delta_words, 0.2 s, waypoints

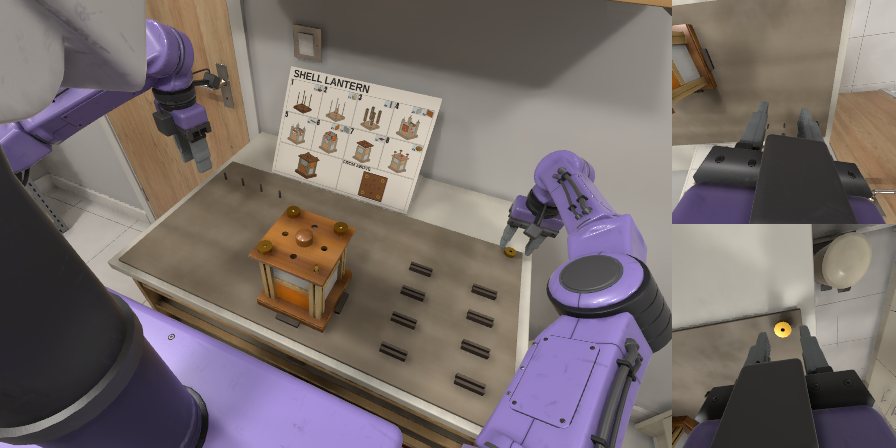R 438 574 515, 2 100 6, 91 0 -40, 44. L -272 409 578, 0 100 0, -77 0 64, 44. Base. Camera 626, 2 71 70, 100 -3 0

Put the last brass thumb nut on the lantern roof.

R left 1 away 1 tipaway 0 L right 0 B500500500
